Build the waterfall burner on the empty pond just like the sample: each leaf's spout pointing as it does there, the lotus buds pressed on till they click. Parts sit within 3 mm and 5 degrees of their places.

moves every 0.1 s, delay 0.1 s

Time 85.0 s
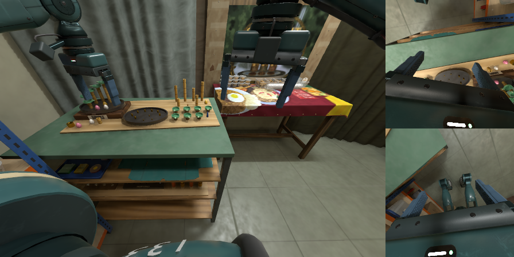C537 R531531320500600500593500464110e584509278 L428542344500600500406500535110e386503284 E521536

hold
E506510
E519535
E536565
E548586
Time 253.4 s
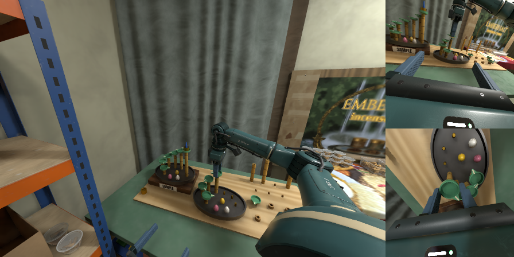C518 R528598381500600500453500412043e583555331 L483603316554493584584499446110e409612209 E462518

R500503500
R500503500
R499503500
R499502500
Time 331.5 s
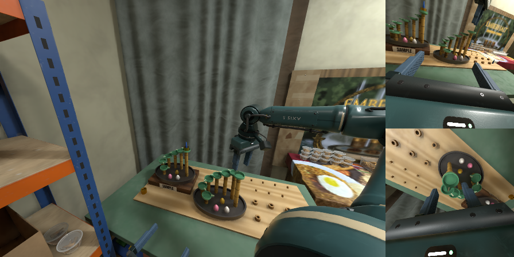C518 R547575362496600508412500452054e602517304 L483603316554493584584499446110e409612209 E462518

R500500500e503510502
Re507524506
Re508531508
Re506531509
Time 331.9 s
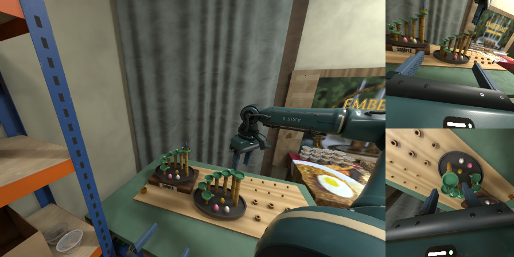C518 R547575362496600508412500452054e603521305 L483602316554493584584499446110e409612209 E462518

Re504529508
Re502525507
Re500522507
Re500518506
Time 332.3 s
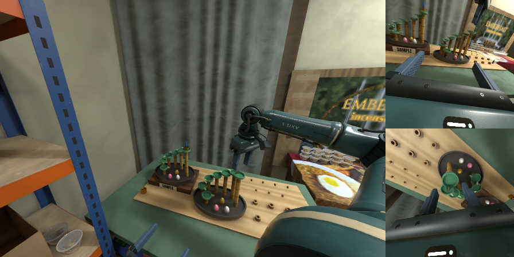C518 R547575362496600508412500452054e605534308 L483602316554493584584499446110e409612209 E462518

Re499515505
Re500511503
Re500511503
hold
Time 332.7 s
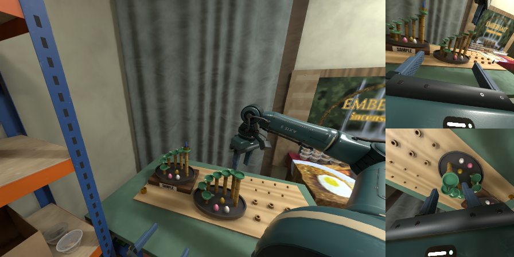C518 R547575362496600508412500452054e604540310 L483602316554493584584499446110e409612209 E462518

Re500508502
hold
Re499508502 Le499499501
hold
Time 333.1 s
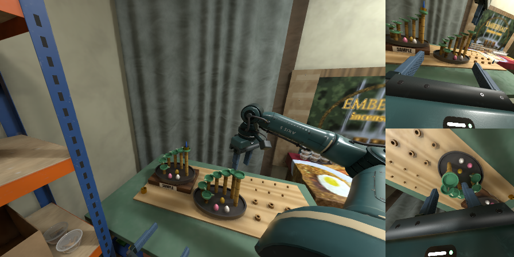C518 R547574362496600508412500452054e604543311 L483602316554493584584499446110e409612209 E462518

Re500506501
Re499506502 Le500499500
hold
hold
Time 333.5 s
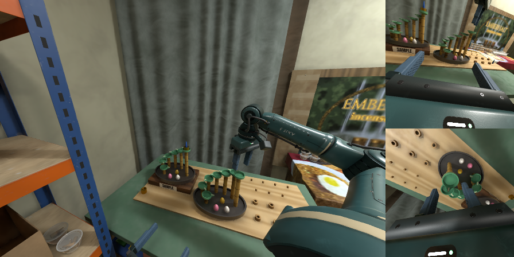C518 R547575362496600508412500452054e604545312 L483602316554493584584499446110e409612209 E462518

Re499505501 Le500500499
hold
hold
hold
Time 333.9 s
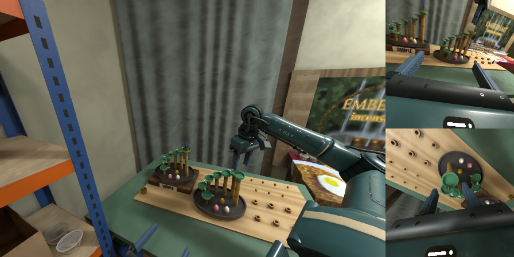C518 R547575362496600508412500452054e603547313 L483603316554493584584499446110e409612209 E462518

R480501500501498500500
R460503500502497501503
R451503499502497501500
R450502497502497501497
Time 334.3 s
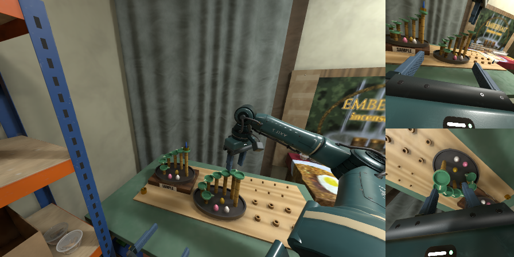C518 R538576362495599509413501450057e600546317 L483603316554493584584499446110e409612209 E462518

R449502497502497502500
R450503499502497502500
R452503502501496501500
R452503504501496501497e465493522
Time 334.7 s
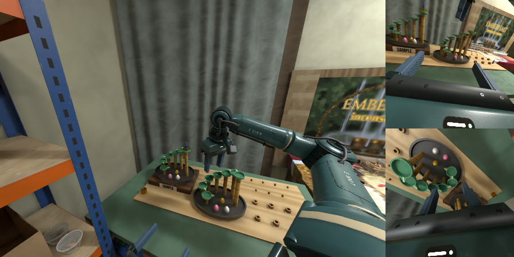C518 R517577361493599512416501446054e588544328 L483603316554493584584499446110e409612209 E462518

R452505506502497502507
R453506507502497502500
R452508508502497501500
R451510510502497501500
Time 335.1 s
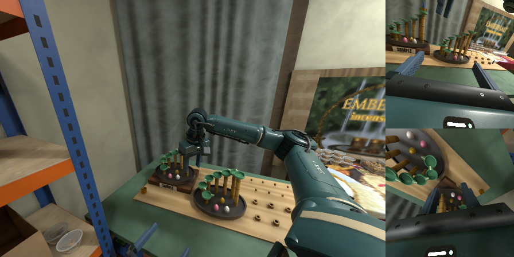C518 R496578364491599513419500442051e571541337 L483602316554493584584499446110e409612210 E462518

R453513511
R455516512501498501503
R457519513501497501500
R458520515501497502497
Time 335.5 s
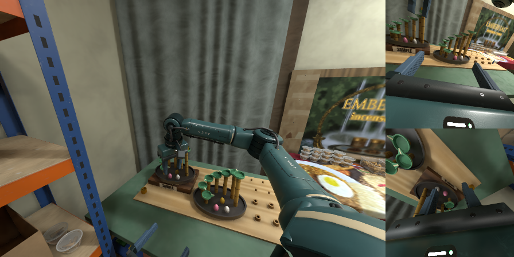C518 R475584368490598514421501439054e553542343 L483602316554493584584499446110e409612210 E462518

R458521516501498502500
R457522517502498501500
R458523518
R460523518501498501500
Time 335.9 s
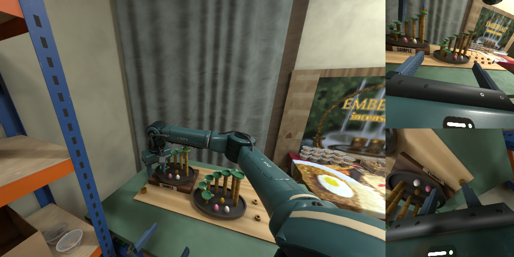C518 R456593375488598515423500436054e534545344 L483602316554493584584499446110e409612210 E462518

R463524518501498501497
R467525516501498501497
R478525512501499501497
R490526507
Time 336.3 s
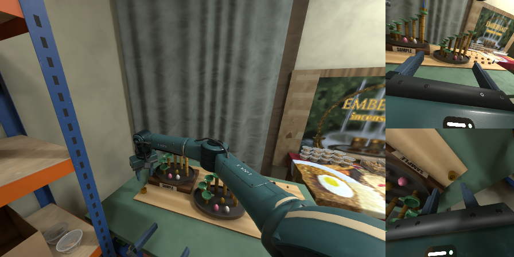C518 R439604382487598515425500434048e513550339 L483602316554493584584499446110e409612210 E462518

R498524504
R500521501501499500500
R501515500
R501512500
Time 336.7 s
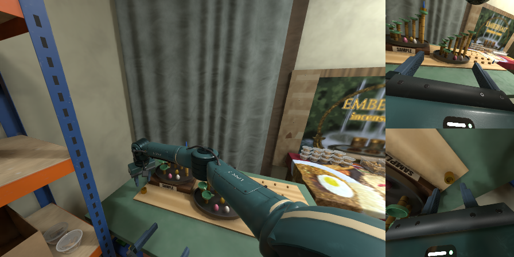C518 R437614384487598516425500434046e509555337 L483602316554493584584499446110e409612210 E462518

R500509501
R500508500
R500507499
R500506500
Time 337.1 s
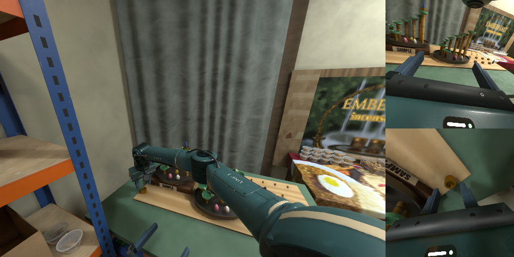C518 R437618384487598516425501433046e508557336 L483602316554493584584499446110e409612210 E462518

hold
R500501500
hold
hold
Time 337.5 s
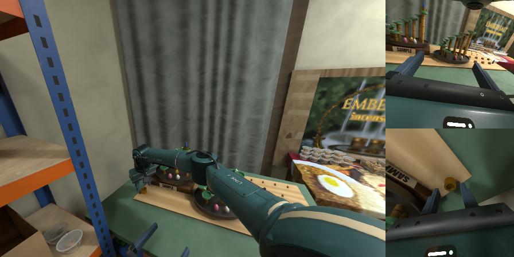C518 R437620384487598516425501434046e508558336 L483602316554493584584499446110e409612210 E462518

R499503500
R498506500
R497508500
R498508500
R500507499
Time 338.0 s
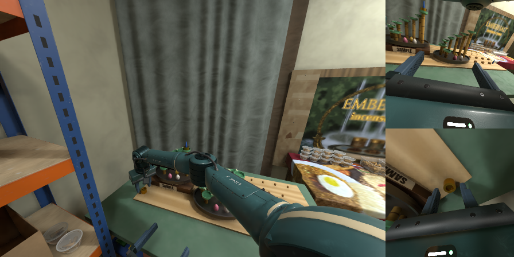C518 R436622384486598516425501433046e507559335 L483602316554493584584499446110e409612210 E462518

R501506499
R500504500
hold
hold
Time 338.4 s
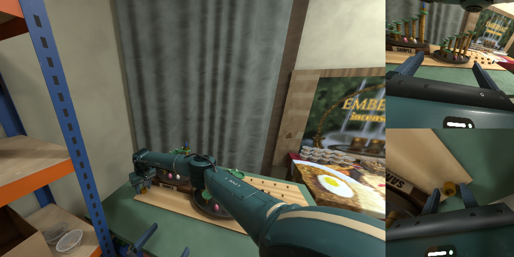C518 R436625384487598516425501434046e506560335 L483602316554493584584499446110e409612210 E462518

R500499500500500500496
hold
R500500500500500500496
hold
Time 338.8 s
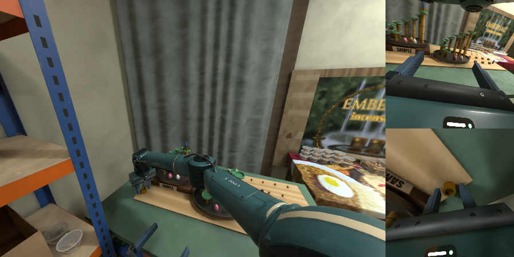C518 R436625384487598516425501434042e506560335 L483602316554493584584499446110e409612210 E462518

R500500500500500500496
hold
R500500500500500500496
hold
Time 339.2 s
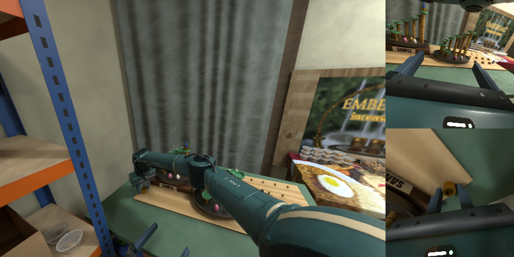C518 R436625384487598516425501434034e506560335 L483602316554493584584499446110e409612210 E462518

R500500500500500500496
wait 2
R500497500
R500493501500500500496
R500490500
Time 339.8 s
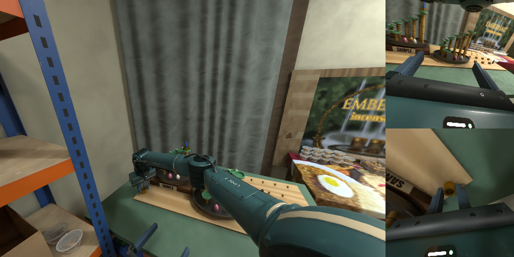C518 R436625384487598516425501434029e506560335 L483602316554493584584499446110e409612210 E462518

R500488499
R500481499
R500473499
R501470499
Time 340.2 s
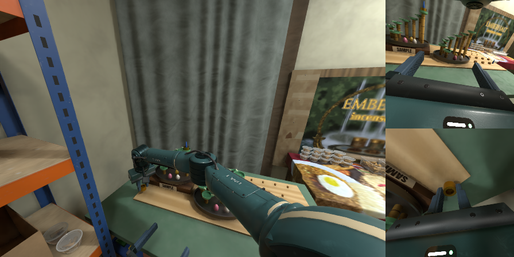C518 R436619383487598516425501434029e508557336 L483602316554493584584499446110e409612209 E462518

R503471498
R508471497
R514470495
R523472492
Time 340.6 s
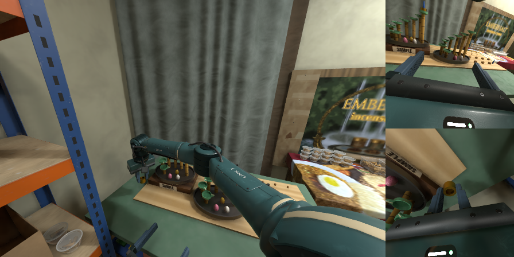C518 R438606383487598516425501434028e512551338 L483602316554493584584499446110e409612210 E462518

R529474488
R534475486e541486510
R536475486e541486507
R537477487
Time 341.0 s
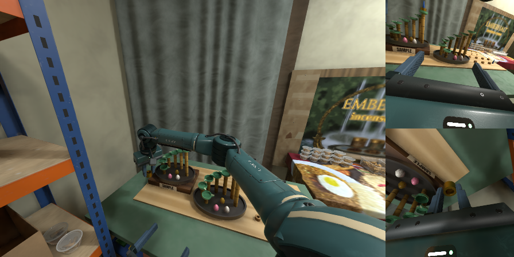C518 R449595378486598517425501434028e528546343 L483603316554493584584499446110e409612209 E462518

R537479487
R536478487
R536477486
R539479486
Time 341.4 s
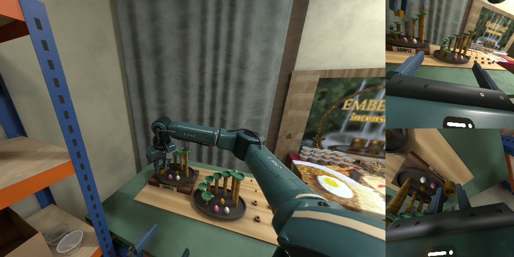C518 R465585372486598517425501434028e545543344 L483604316554493584584499446110e410612209 E462518

R541481488
R542484490
R542487492
R543491492
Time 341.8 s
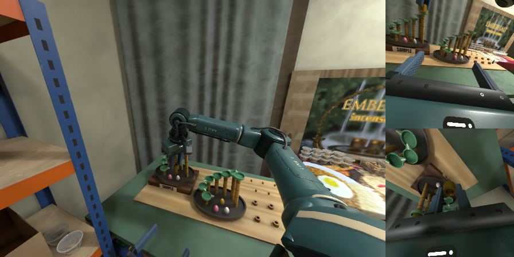C518 R483577367486598517425501434028e562541341 L483604316554493584584499446110e410612209 E462518

R544493493
R545494495
R544496497
R544499497
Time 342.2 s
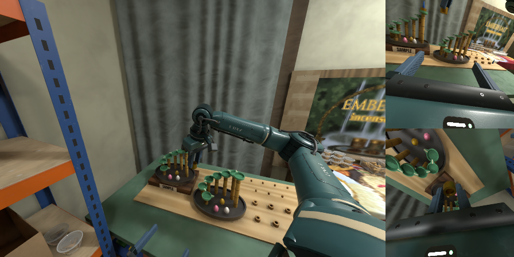C518 R502574364486598516425501434028e579542334 L483604316554493584584499446110e410612209 E462518

R544500497
R544500498
R544499498
R544498498e526509473
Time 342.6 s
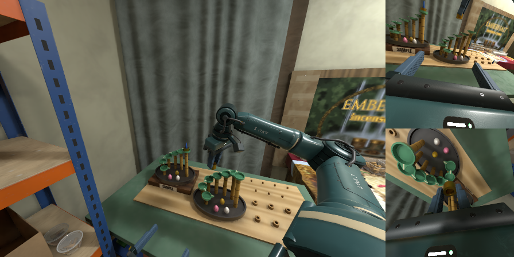C518 R522573363486598516425501434028e593545323 L483604316554493584584499446110e410612209 E462518

R544498498e523510473
R542501498e521509473
R537504498e518507474 Le502500499
R523508498e512505483
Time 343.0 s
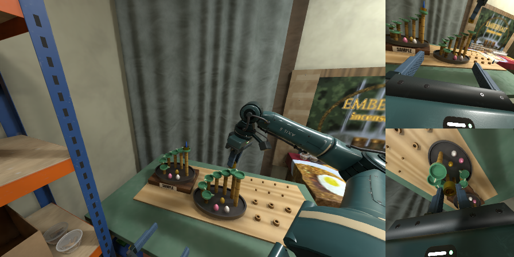C518 R541572362486598516425500433029e604547311 L483602316554493584584499446110e409612210 E462518

R508510499
R501510500
R500507500
R500507499
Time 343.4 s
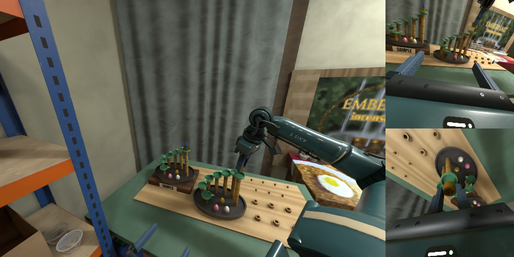C518 R547576361487598516425501434028e608549306 L483602316554493584584499446110e409612209 E462518

R499506499
hold
R500500500
hold
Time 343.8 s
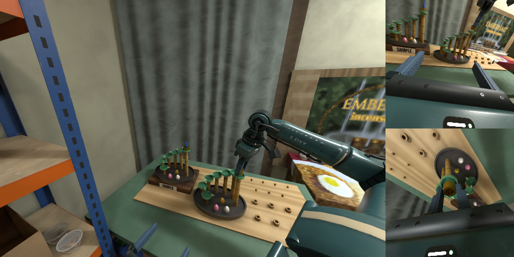C518 R547578361487598516425501434028e608549305 L483602316554493584584499446110e409612209 E462518

hold
R500502500
R501504500
R501504501
R500504501
R500504500
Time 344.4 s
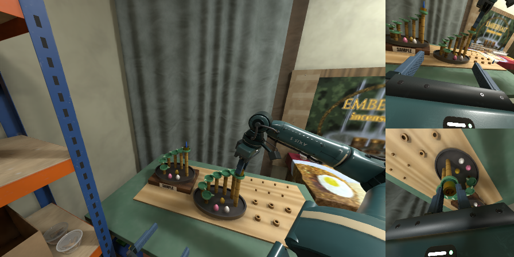C518 R547580361487598516425501434028e608549305 L483602316554493584584499446110e409612209 E462518

R500503499
R500502499
R499502500
hold
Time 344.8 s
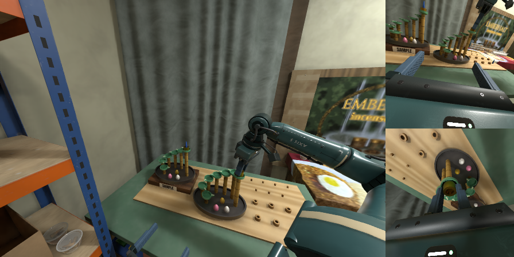C518 R547581361487598516425501434028e609549305 L483602316554493584584499446110e409612209 E462518

R500500500
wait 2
R500501500
R500502501
hold
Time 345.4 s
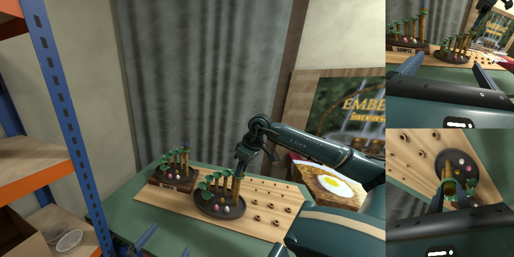C518 R547582361487598516425501434028e609549304 L483602316554493584584499446110e409612209 E462518

R500501501
hold
hold
R500500500500500500514
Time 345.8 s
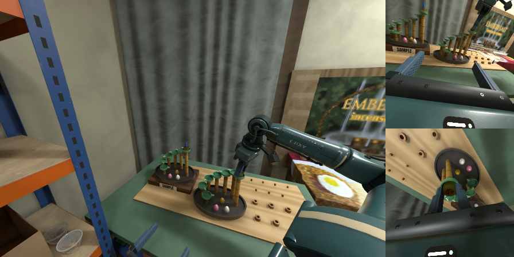C518 R547582361487598516425501434028e609549304 L483602316554493584584499446110e409612209 E462518

R500500500500500500512
hold
hold
hold
R499495500
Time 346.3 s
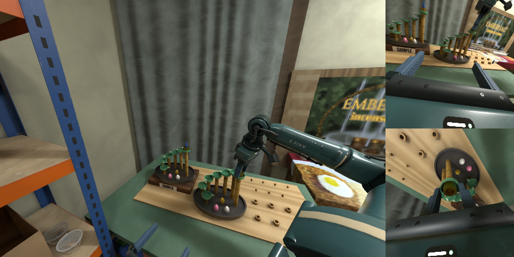C518 R547582361487598516425501434040e609549304 L483602316554493584584499446110e409612209 E462518

R499489500
R499482499
R503479497500500500503
R518487493498500499500
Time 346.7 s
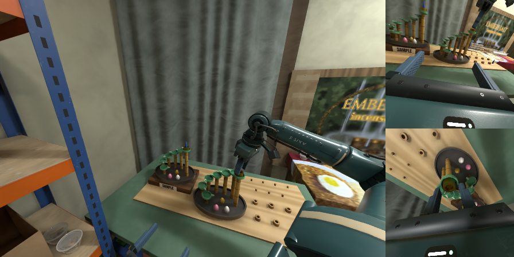C518 R546578361487598516425501434040e608548306 L483602316554493584584499446110e409612209 E462518

R534498489497500497496
R544508486496500496500e513509473
R547514484496500496496e514507467
R547517483495500496500e515497463
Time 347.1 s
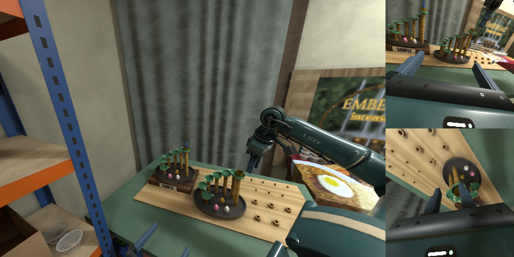C518 R559576357490599512425501433039e612550299 L483602316554493584584499446110e409612209 E462518

R546518483496500496497e513490461
R545520483497500497500
R544521482497500497500
R542524482497500497500
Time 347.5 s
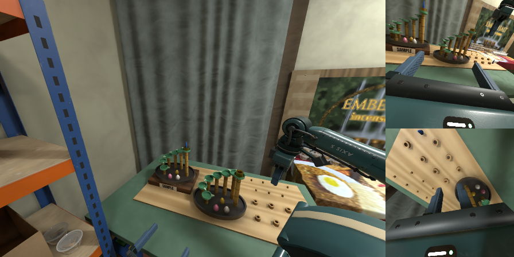C518 R579584349495600507425501433032e617549282 L483602316554493584584499446110e409612209 E462518

R541526485498500498497
R541527485498500498507e501504474
R540528485498501498500e501505476
R534528486498500498500e500504481 Le500501500
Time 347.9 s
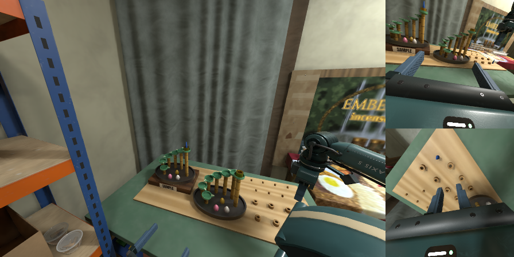C518 R598596342498600503425500433029e619550268 L483603316554493584584499446110e409612209 E462518

R528527488e499504487
R516525494e499503493
R507524498500501499503e500504498 Le499501501
R501521499e500504500
